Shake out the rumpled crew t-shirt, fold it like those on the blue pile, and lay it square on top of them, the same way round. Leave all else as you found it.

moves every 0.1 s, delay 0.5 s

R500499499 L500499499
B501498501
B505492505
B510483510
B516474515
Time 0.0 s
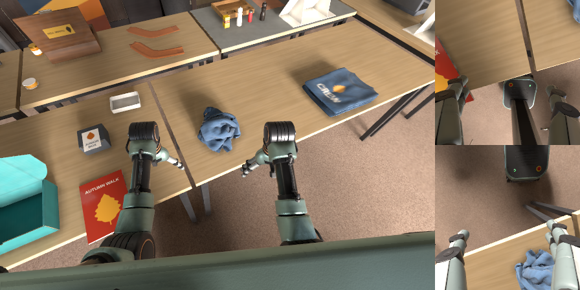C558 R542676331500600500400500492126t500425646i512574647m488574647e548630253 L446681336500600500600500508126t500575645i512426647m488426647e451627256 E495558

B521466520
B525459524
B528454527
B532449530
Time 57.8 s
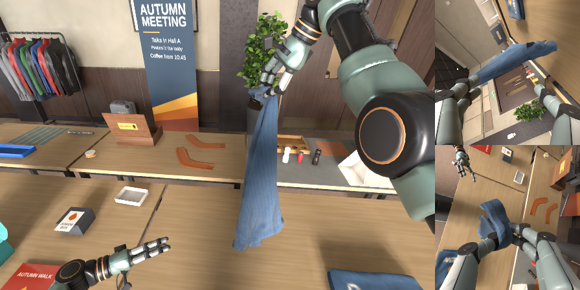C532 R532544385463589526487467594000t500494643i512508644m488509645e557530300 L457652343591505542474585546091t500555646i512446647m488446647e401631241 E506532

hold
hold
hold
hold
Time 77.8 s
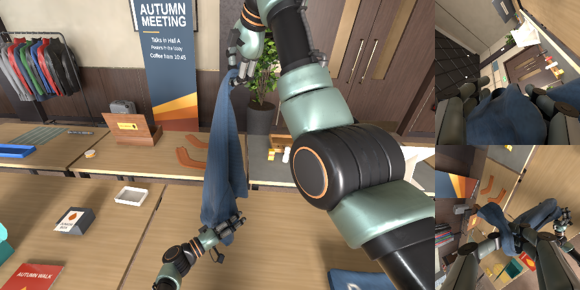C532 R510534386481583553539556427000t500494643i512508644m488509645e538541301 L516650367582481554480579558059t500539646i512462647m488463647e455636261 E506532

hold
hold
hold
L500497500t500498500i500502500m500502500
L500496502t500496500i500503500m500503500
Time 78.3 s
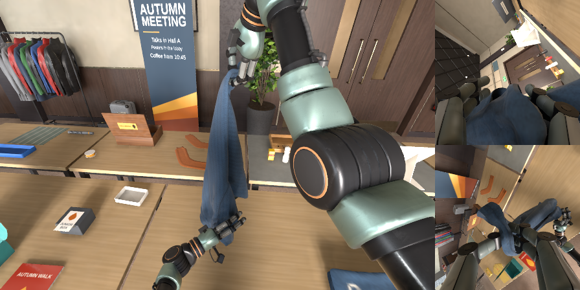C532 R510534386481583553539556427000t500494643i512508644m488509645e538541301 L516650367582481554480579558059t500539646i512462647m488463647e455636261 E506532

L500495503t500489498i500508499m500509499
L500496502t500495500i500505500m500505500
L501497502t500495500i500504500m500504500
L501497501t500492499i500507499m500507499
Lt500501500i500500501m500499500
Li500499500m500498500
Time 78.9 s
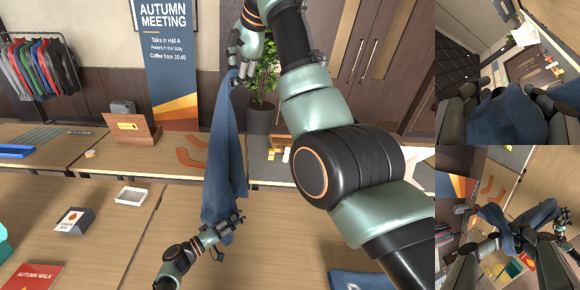C532 R510534386481583553539556427000t500494643i512508644m488509645e538541301 L516649368582481554480579558054t500536646i512464647m488465647e455636261 E506532

hold
L500499498t500497500i500502500m500502500
Lt500491499i500506499m500507499
Lt500485497i500511498m500511498
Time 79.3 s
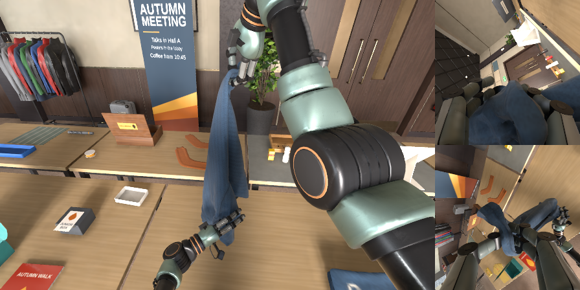C532 R510534386481583553539556427000t500494643i512508644m488509645e538541300 L516648370582481554480579558038t500527645i512471646m488472646e455636263 E506532

Lt500485496i500512498m500512498
Lt500486495i500512497m500512497
Lt500493499i500507499m500507499
Li500504500m500505500
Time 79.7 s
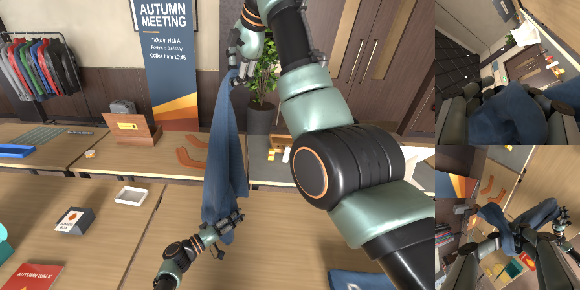C532 R510534386481583553539556427000t500494643i512508644m488509645e538541301 L516648369582481554480579558044t500531645i512470646m488470646e455636263 E506532

Lt500501502i500501501m500501501
Lt500497500i500504500m500504500
Lt500497500
Lt500491497i500508498m500508498
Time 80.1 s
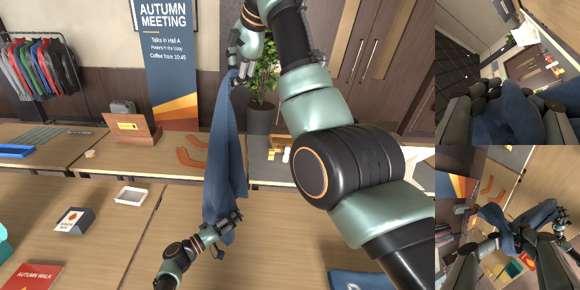C532 R510534386481583553539556427000t500494643i512508644m488509645e538541300 L516648369582481554480579558011t500512641i512484644m488484644e455636262 E506532

Lt500490496i500508497m500509497
Lt500485492i500513495m500513495
Lt500486493
Lt500484492i500514495m500513495
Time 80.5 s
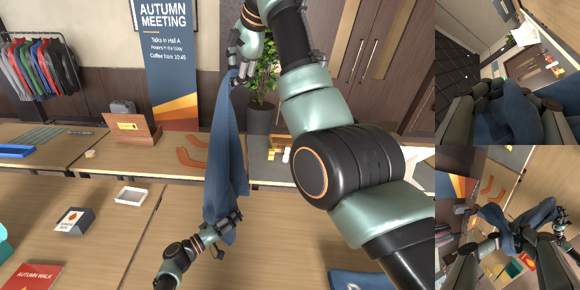C532 R510534386481583553539556427000t500494643i512508644m488509645e538541301 L516648369582481554480579558006t500510642i512487644m488487644e455636262 E506532

Li500514494m500514494
Lt500484491i500515494
Lt500483491m500515494
Li500516493
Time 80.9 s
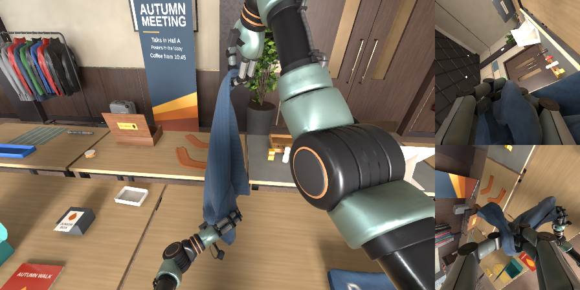C532 R510534386481583553539556427000t500494643i512508644m488509645e538541301 L516648369582481554480579558000t500506641i512491643m488492643e455636262 E506532

hold
Lt500482490i500517493m500515493
Lm500516493
hold
Li500517492m500516492
Lt500481489m500516492
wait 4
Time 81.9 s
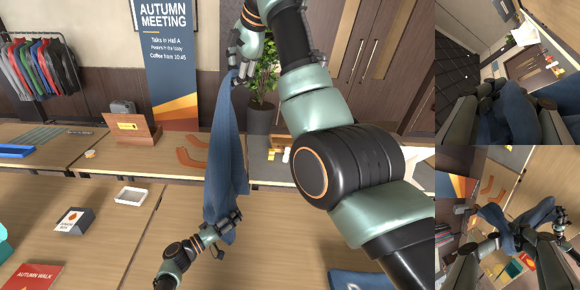C532 R510534386481583553539556427000t500494643i512508644m488509645e538541301 L516648369582481554480579558000t500506642i512491645m488492645e455636262 E506532

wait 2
R505499497501499500500 L492496495503498502500
R510499496503498499500 L485493491506496505500
R513499495504497499500 L482491488507496507500
R512499495504497499500 L482489489508496507500
R512499495504497499500m500484492 L482488490508496506500
R513499496504497499500 L482488491507496506500
R513499496504497499500 L483488491507496506500
R513499495504496498500 L483486492507495506500
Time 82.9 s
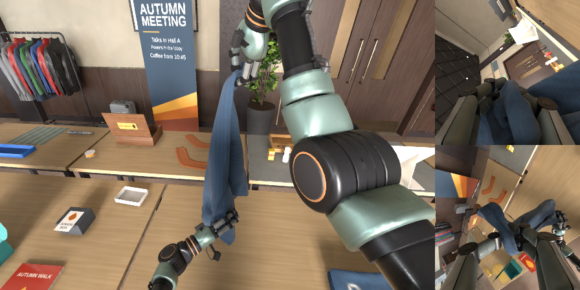C532 R513534385480582554541557429000t500494643i512508644m488508645e539544301 L512647367581482556474574562000t500506642i512491645m488492645e453637259 E506532

R513499495504496498500 L483486492507496507500
R513499495504497499500 L483485492508496507500
R513499495504497499500 L484485494508496506500
R514500494503497499500 L484484495507496506500
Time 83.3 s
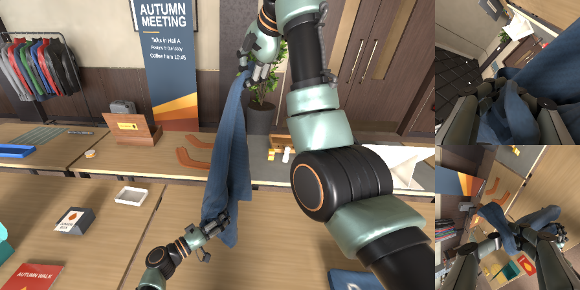C532 R518534384479578558545561435000t500494643i512508644m488508645e541550303 L504642364579484559463564567000t500505642i512491645m488492645e449639252 E506532

R514499494503497499500 L484483496507495506500
R514499494504497499500 L485482496508495506500
R515499494504497499500 L485482497508496507500
R515499494504497499500 L484482498507496507500
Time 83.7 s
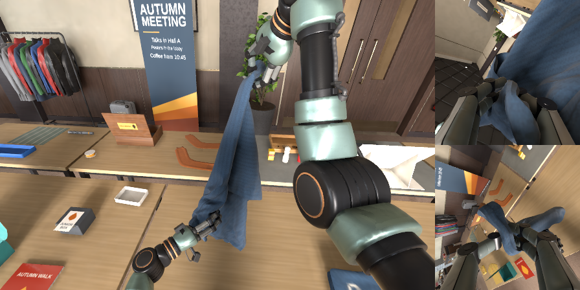C532 R523534383477575562550563441000t500494643i512508644m488508645e543556304 L497637361577486562453553571000t500505642i512491645m488493645e444641246 E506532

R514499494505498499500 L484481500507495507500i500517492
R515500494505500500500 L485480500507494509500
R516500493505500501500 L485478500507493510500
R517500491505500501500 L484476501507493510500
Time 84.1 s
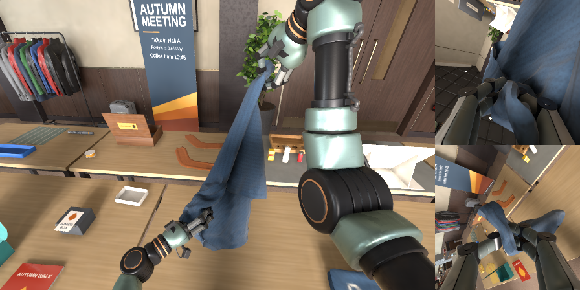C532 R528534382476573564553565446000t500494643i512508644m488508645e547560305 L491631360574486565445542572000t500505642i512491645m488493645e439641243 E506532

R517500490505500500500 L484476501507493509500
R517500490505501500500 L484474501507494509500
R518500490506501501500 L484472501507494509500
R517501490506500501500 L484472501507493509500i500517492
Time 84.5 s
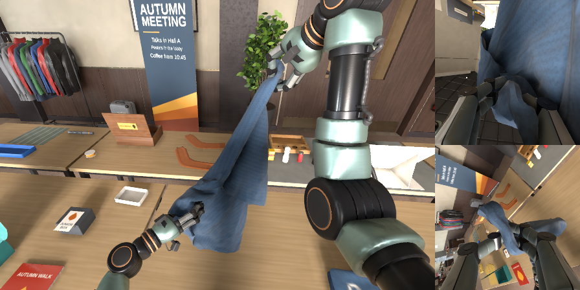C532 R534534380475568568555568452000t500494643i512508644m488508645e550565305 L484624361571488569436528572000t500505642i512491645m488493645e432641242 E506532

R518501490505500501500 L485471501507493510500
R518501490505500501500 L486470501506493510500
R517501489505500500500 L486469502507493510500
R516501489505500500500 L487470502507493509500
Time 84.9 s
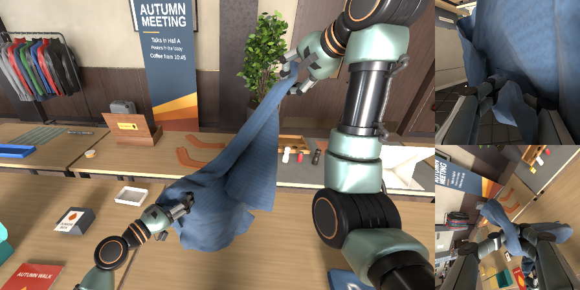C532 R542534377475562574554573458000t500494643i512508644m488508645e555571305 L476612362566490575426508566000t500505642i512491645m488493645e425639242 E506532

R515501490505501501500 L488470501507494509500
R514502491506501501500 L489470501507494510500
R513502491506500501500 L491470501507493510500
R512502492505500501500 L493471501506493509500
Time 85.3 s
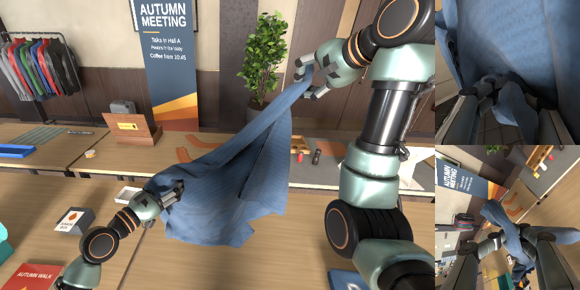C532 R550535373475555579553576464000t500494643i512508644m488508645e562578304 L469600363559492580419491558000t500505642i512492645m488493645e417637245 E506532

R512501492505500500500 L494471501505494510500
R510501492505500499500 L495471501503494511500m500516492
R510502493504500498500 L495470501503494510500
R509502493504500498500 L494471501503495510500
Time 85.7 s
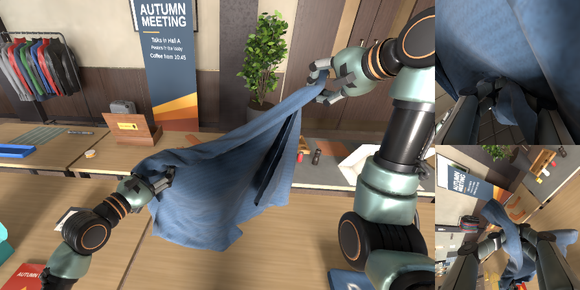C532 R556536370475548584552580470000t500494643i512508644m488508644e569584302 L464588365553492585417474549000t500505642i512492645m488493645e409634250 E506532

R509502493505500499500 L495471500502495510500
R509503493505500499500 L495471500502494510500
R509503493504500499500 L496470500503494510500
R509502493504500499500 L497470501503495511500
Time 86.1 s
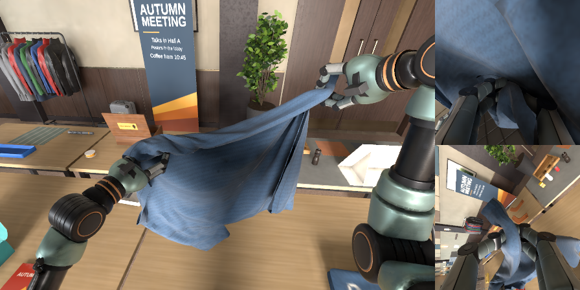C532 R560537367475543587553581475000t500494643i512507644m488508644e575589299 L461576366546494589418458539000t500505642i512492645m488493645e407631258 E506532

R508503493504500499500 L497471501502495511500
R507503493505500499500 L496470501502495510500
R507504493505501498500 L496469501502494510500
R507504493505500498500 L497470502502494511500
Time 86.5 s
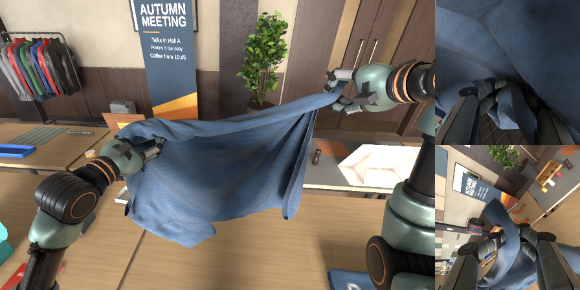C532 R564539365476537590555581481000t500494643i512507644m488508644e581593295 L458564367540497592422445531000t500505642i512492645m488493645e409628269 E506532

R506503494504500499500 L498470502503495511500
R506504494504500499500 L498469501503495510500
R505504494505500499500 L498470501502494510500
R504504495505500499500 L498470501502494510500
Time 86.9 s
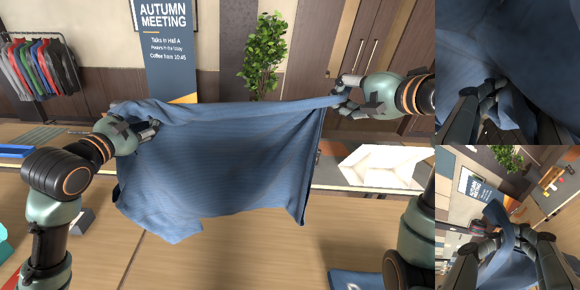C532 R567540363477532592556582486000t500494643i512507644m488508644e587597291 L457551368533499594430433524000t500505642i512492645m488493645e415623281 E506532

R504504495505500498500 L499469501503494511500
R503504495504500498500 L499471501503495510500
R501503496 L500481500502497506500
R500500497501500500500
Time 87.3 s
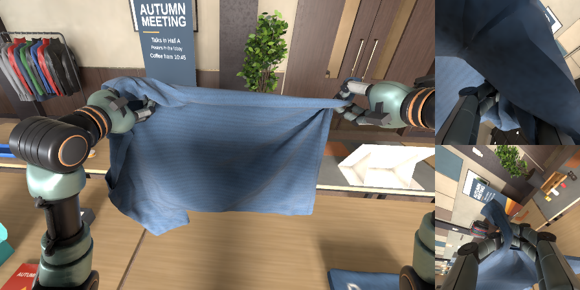C532 R570542361478527594558581491000t500494643i512507644m488508644e592601286 L456539370526500597439422516000t500505642i512492645m488493645e426616294 E506532

hold
hold
L498499498
hold
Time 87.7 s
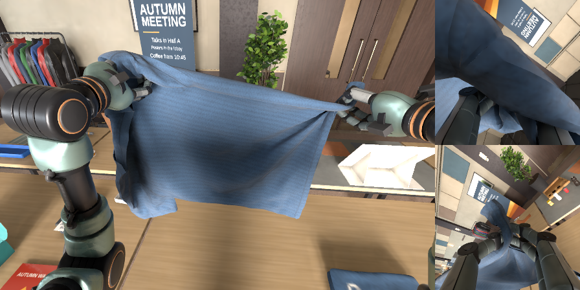C532 R571544360479521595560580495000t500494643i512507644m488508644e597605280 L455528371519500598450414510000t500505642i512492645m488493645e437606303 E506532

hold
R500499498
hold
hold
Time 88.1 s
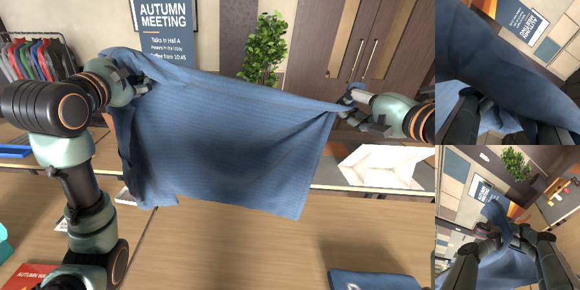C532 R571544359479521595560580496000t500494643i512507644m488508644e598606279 L455527371518500598451413509000t500505642i512492645m488493645e439605304 E506532

hold
hold
hold
hold
